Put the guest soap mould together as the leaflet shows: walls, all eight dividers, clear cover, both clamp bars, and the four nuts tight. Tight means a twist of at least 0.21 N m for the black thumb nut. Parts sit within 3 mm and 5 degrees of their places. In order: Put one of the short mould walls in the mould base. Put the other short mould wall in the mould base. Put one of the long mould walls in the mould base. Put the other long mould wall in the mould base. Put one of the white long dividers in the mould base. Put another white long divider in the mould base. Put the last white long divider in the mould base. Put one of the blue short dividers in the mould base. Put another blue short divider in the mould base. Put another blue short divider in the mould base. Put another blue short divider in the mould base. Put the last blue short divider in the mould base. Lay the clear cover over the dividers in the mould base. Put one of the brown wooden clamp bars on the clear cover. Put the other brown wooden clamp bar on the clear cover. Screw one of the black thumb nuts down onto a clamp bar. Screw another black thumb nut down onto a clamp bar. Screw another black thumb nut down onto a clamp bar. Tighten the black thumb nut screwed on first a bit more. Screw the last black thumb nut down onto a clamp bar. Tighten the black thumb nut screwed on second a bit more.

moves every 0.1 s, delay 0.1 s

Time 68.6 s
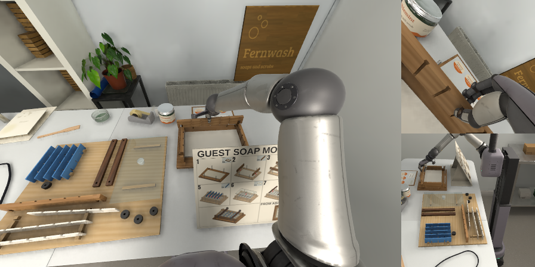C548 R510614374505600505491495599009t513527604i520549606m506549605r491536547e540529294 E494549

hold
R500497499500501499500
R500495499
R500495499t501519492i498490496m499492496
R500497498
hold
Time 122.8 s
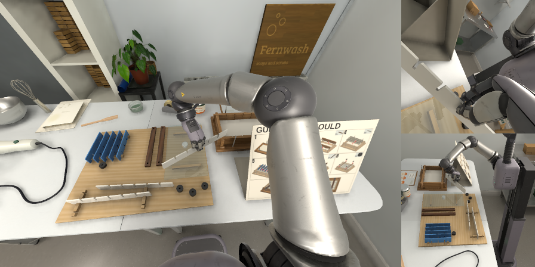C548 R498601324499600500550500413000t512533604i519544606m505545605r491536547e532534296 E494549

B510457501
B509465501
B507474500
B504482500
B502491500
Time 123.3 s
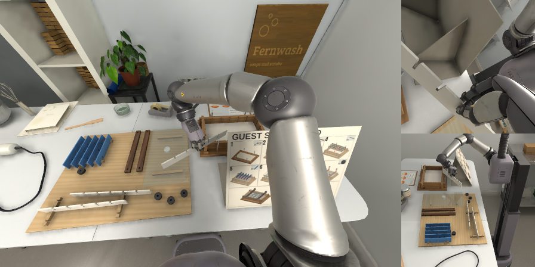C548 R498601324499600500550500413000t512533604i519544606m505545605r491536547e534534296 E494549

B506494500
B518491500
B532482500
R503501506499500500500 B543475500
R504502507 B547472500
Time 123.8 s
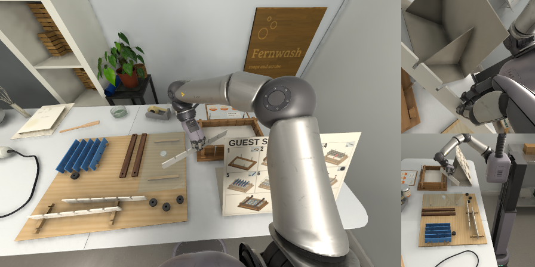C548 R499601325500600501550501413000t512533604i519544606m505545605r491536547e536534297 E494549

B545474500
B536479500
B523486500
hold
hold
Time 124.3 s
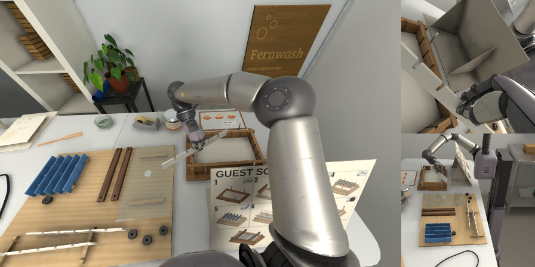C549 R498601323500600499550500413000t512533604i519544606m505545605r491536547e535533295 E494549

hold
hold
hold
hold
hold
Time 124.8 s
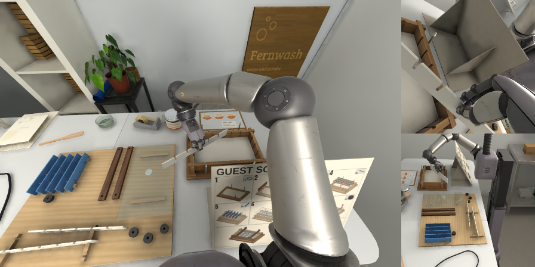C548 R498601324500600500550500413000t512533604i519544606m505545605r491536547e536534297 E494549

hold
R506499499500503500500
R515499501500507500500
R528499503500512500500
R536499504500515500500
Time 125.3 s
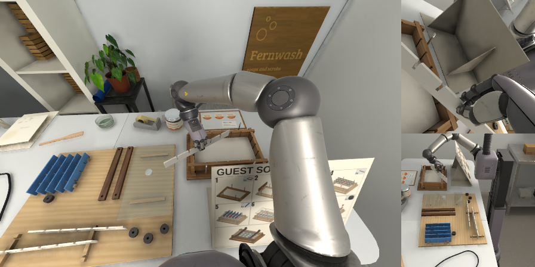C548 R502601325500600500546500411000t512533604i519544606m505545605r491536547e538534297 E494549

R542499505501518500500
R545499505501519500500
R546500505500520500500
R544502505500519500500
R536511504500516500500
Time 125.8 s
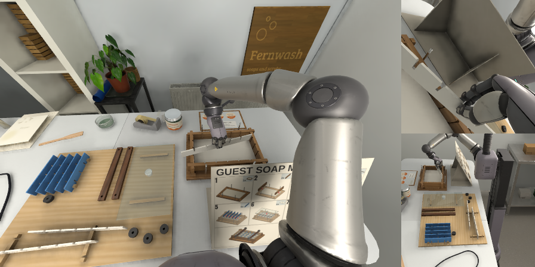C548 R520601327499600500521500402000t512533604i519544606m505545605r491536547e552532295 E494549

R526520503500512500500
R514525501
R505525500
R501516500
R499508499
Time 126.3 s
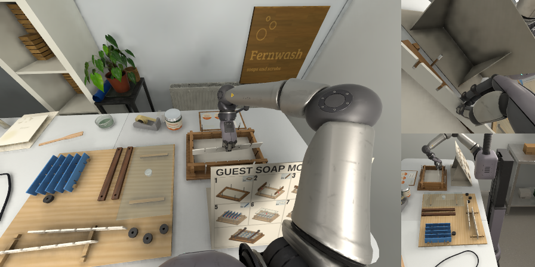C548 R529610328499600500507500400000t512533604i519544606m505545605r491536547e560536295 E494549

hold
hold
hold
R498500500499502499500
R498500502497503499500
R498501502495504500500
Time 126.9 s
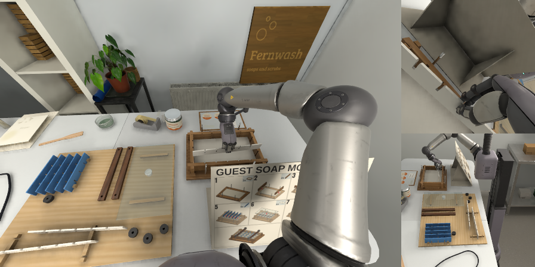C548 R529611329500600500506500400000t512533604i519544606m505545605r491536547e560537296 E494549

R498502503495505500500
R499502502495505500500e501512507
R499502502496504500500
R499501500497503500500
R499500500
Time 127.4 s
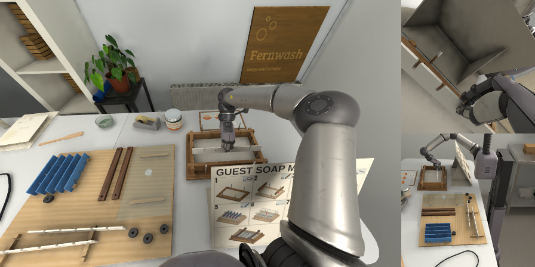C548 R528612330499600492500492400000t512533604i519544606m505545605r491536547e559541298 E494549

hold
hold
R499502499499499500500
R499505499t499512495
R500506499
R501505499500500499500
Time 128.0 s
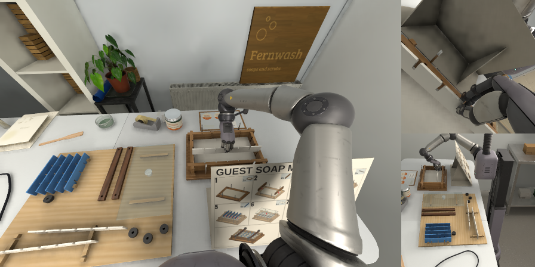C548 R528613330499600491500491400000t512533604i519544606m505545605r491536547e559542299 E494549

R501503499
R500503498500500498500
R499503499500500498500
R499503499500500498500
R498503499500500498500
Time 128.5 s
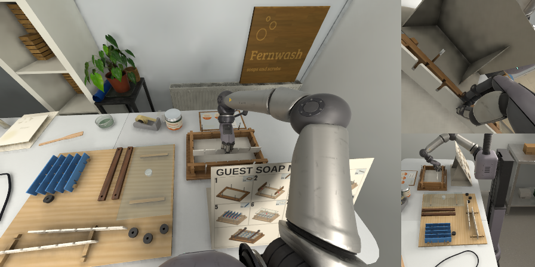C548 R529615330501600490499490400000t511533604i519544606m505545605r491536547e558543300 E494549

R498503499
hold
hold
R499500499
hold
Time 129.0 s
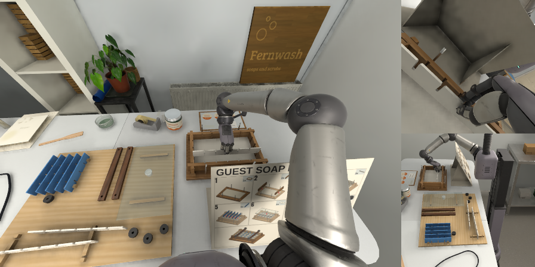C548 R529617330503600490499490400000t511533604i519544606m505545605r491536547e557544300 E494549

hold
R499504499
R499509499
R499514499
R499515499t501513496
R498515499501500500500e503510503
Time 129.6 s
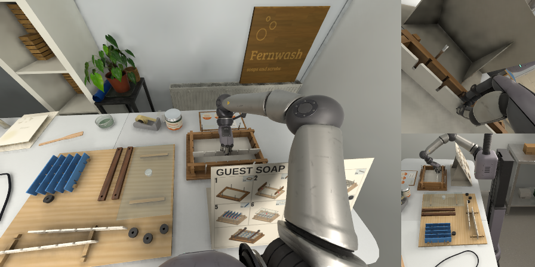C548 R529619330503600490499490400000t511533604i519544606m505545605r491536547e557545301 E494549

R498513499e505511503
R499509498
hold
hold
R499501499
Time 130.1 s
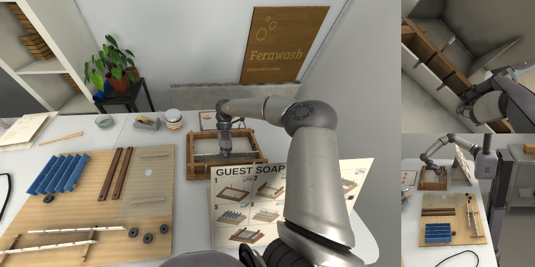C548 R528624330502600491499491400000t512533604i519544606m505545605r491536547e558549302 E494549

hold
R499499499
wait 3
R499501499t500511496i499495498m500494497
R500501499500501500500t500505498i500498499m500498499
Rt500499500i500501500m500501500
R500499499t500498500i500502500m500502500
R499488499t500497500i500503500m500503500
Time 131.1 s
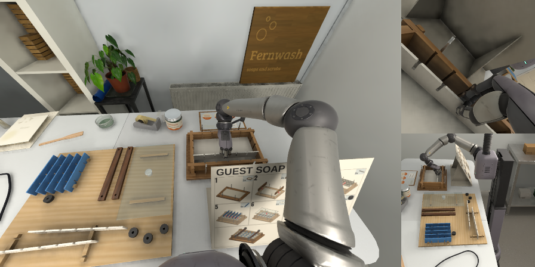C548 R529624330502600491498491400001t512532604i520545606m505546605r491536547e559549302 E494549

R498473499t500496500i500504500m500504500
R493458498500498500500t500492500i500509500m500507500r500499503
R485452497501496501500t501494500r500499504
R468460495503492501500r500500505
R452472494504488502500r500499505
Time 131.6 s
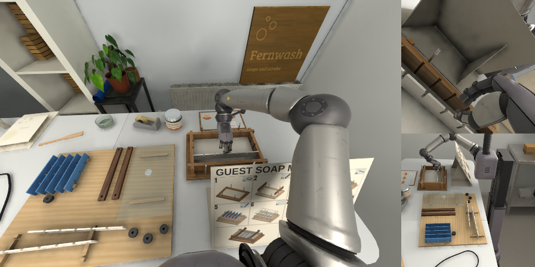C548 R526611330502600492501492400017t512525605i520554606m505553605r492535550e558543300 E494549

R441485493505485502500r500499504
R439493493505485502500r500499503
R447498493505487502500
R459499494504490502500r500500501
R475500496
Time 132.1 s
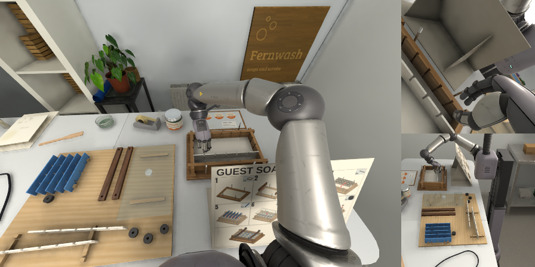C548 R505606327501600498519498402018t513524604i520555606m506554605r492534555e545540300 E494549

hold
hold
hold
hold
hold
B499501500
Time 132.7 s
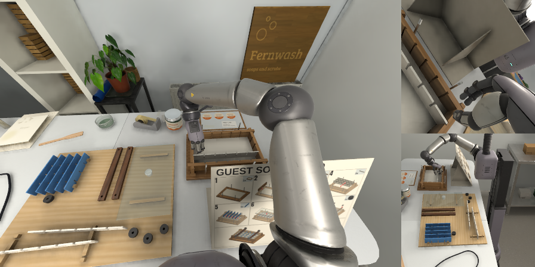C548 R499606327499600500524501403018t513524604i520555606m506554605r492534555e541540301 E494549

B492505500
B480513500
B467521500
B458528500
B453530500
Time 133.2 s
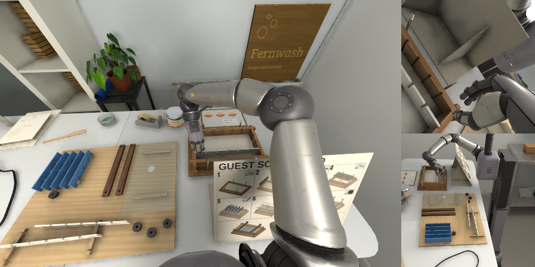C549 R498606326499600500524500403018t513524604i520555606m506554605r492534555e539539296 E494549

B455529500
B463524501
B476516501
B489508500
B497509500
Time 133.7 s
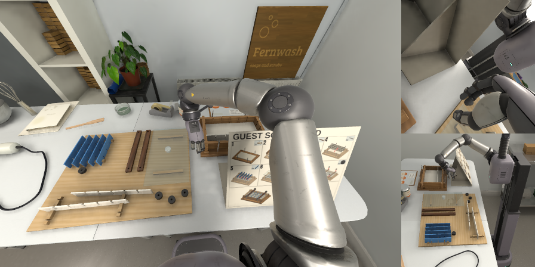C548 R499605327499600501524501403018t513524604i520555606m506554605r492534555e542540303 E494549

R502501504 B497519500
B493533500
B489546500
B487556500
B486562500
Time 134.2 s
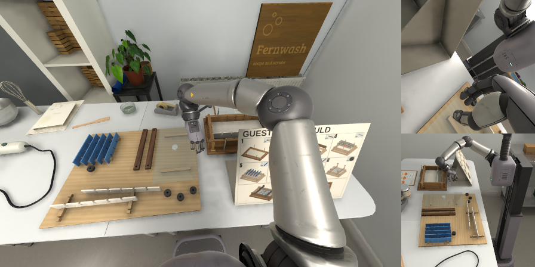C549 R498606326499600500524500403018t513524604i520555606m506554605r492534555e539540300 E494549

B485564500
B485563500
B486559500
B488552500
B491543500
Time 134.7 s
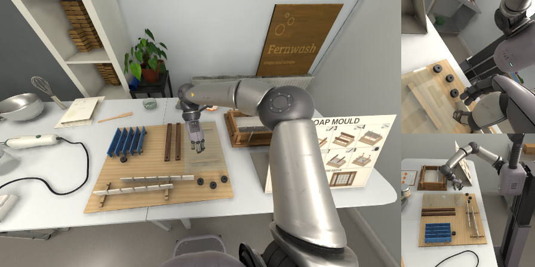C548 R499606327499600500524501403018t513524604i520555606m506554605r492534555e541540301 E494549

B494530500
B497516500
hold
hold
hold
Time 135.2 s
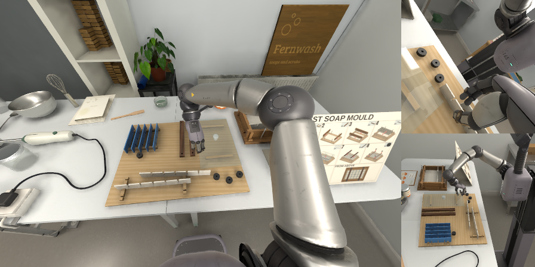C548 R499606327500600500524501403018t513524604i520555606m506554605r492534555e542540301 E494549

hold
hold
R495499497500493500500
R493499495500484500500
R488499492500474500500
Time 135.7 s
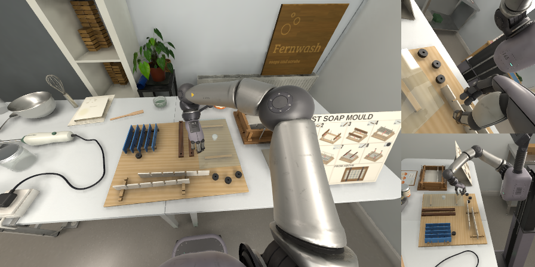C548 R499606327499600500526501403018t513524604i520555606m506554605r492534555e541540301 E494549

R484499489500467500500
R481499488500463499500
R481499488501461499500
R481499488501461500500
R480499487500461500500
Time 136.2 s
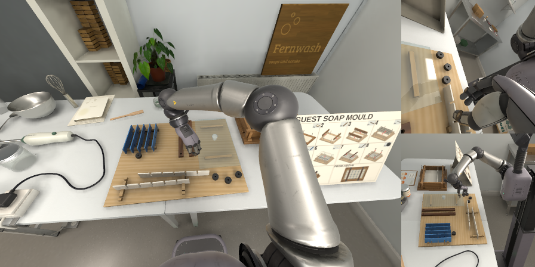C548 R492606323499600500566500425018t513524604i520555606m506554605r492534555e532539300 E494549

R479499487500461500500
R478499487500460500500
R478500487500460500500
R478500487500460500500
R478500486500461500500
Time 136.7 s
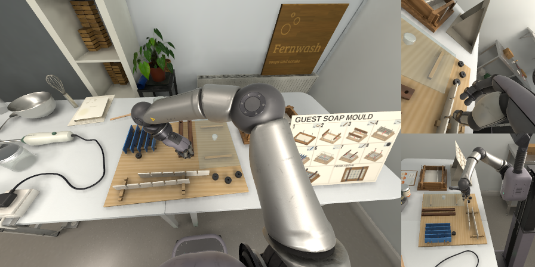C548 R484606318499600500597501475018t513524604i520555606m506554605r492534555e525537297 E494549

R477499486500461500500
R477499486500461500500
R477499487500461500500
R478499487500461500500
R478499487500461501500
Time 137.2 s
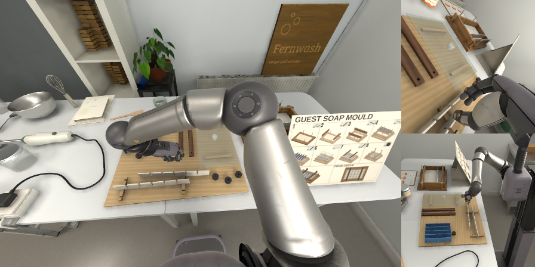C548 R474606312500600499594500533018t513524604i520555606m506554605r492534555e520534294 E494549

R478499487500460501500
R478499487500460501500e500492494
R478499487501460500500
R478499487500461500500
R477500487500461500500
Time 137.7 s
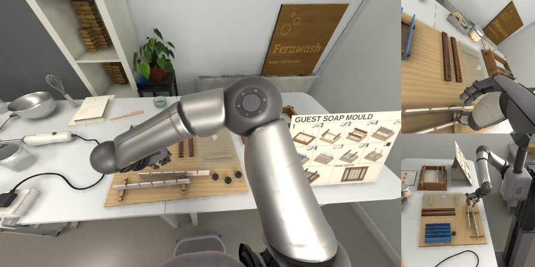C548 R464605307500600499560501580018t513524604i520555606m506554605r492534555e519531291 E494549

R477501487500461500500
R479506488500463500500
R481513489500466501500
R485524491500474501500
R489532494500482501500
